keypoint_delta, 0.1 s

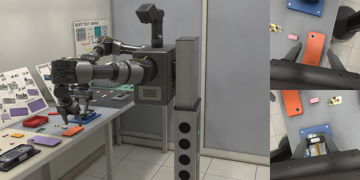R -321 541 1687, -14 94 -32, -91 1 41, 51. L -332 549 1528, 14 94 31, 91 0 -42, 74. Base. Camera 1396, -1 24 97, 100 3 0

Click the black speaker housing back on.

R500503500485500507515499494 L500500500 B500500500
